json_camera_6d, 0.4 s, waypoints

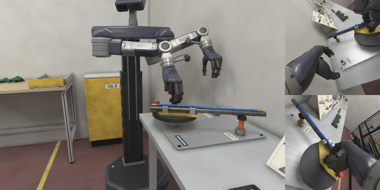R 144 15 827, 2 97 24, 17 23 -96, 33, tips 15 24 124, 24 72 125, 6 73 125, -10 43 56, -22 42 51. L 349 -108 979, 1 97 24, -28 -23 93, 69, tips 15 -5 125, 24 -89 125, 6 -89 125, -10 -40 66, -21 -39 59. Base. Camera 345, -1 -97 -24
{"right": {"position": [0.144, 0.015, 0.827], "rotation": [0.985, -0.060, 0.159, 0.169, 0.231, -0.958], "gripper": 0.033, "thumb": [0.015, 0.024, 0.124], "index": [0.024, 0.072, 0.125], "middle": [0.006, 0.073, 0.125], "ring": [-0.010, 0.043, 0.056], "little": [-0.022, 0.042, 0.051]}, "left": {"position": [0.349, -0.108, 0.979], "rotation": [-0.960, 0.078, -0.270, -0.281, -0.230, 0.932], "gripper": 0.069, "thumb": [0.015, -0.005, 0.125], "index": [0.024, -0.089, 0.125], "middle": [0.006, -0.089, 0.125], "ring": [-0.010, -0.040, 0.066], "little": [-0.021, -0.039, 0.059]}, "base": [0.000, 0.000, 0.000]}

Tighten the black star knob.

{"right": {"position": [0.143, 0.013, 0.829], "rotation": [0.999, -0.005, -0.038, -0.036, 0.244, -0.969], "gripper": 0.019, "thumb": [0.018, 0.060, 0.110], "index": [0.021, 0.051, 0.119], "middle": [0.005, 0.053, 0.118], "ring": [-0.010, 0.043, 0.056], "little": [-0.022, 0.042, 0.051]}, "left": {"position": [0.348, -0.109, 0.979], "rotation": [-0.960, 0.079, -0.270, -0.281, -0.229, 0.932], "gripper": 0.069, "thumb": [0.015, -0.005, 0.125], "index": [0.024, -0.089, 0.125], "middle": [0.006, -0.089, 0.125], "ring": [-0.010, -0.040, 0.066], "little": [-0.021, -0.039, 0.059]}, "base": [0.000, 0.000, 0.000]}
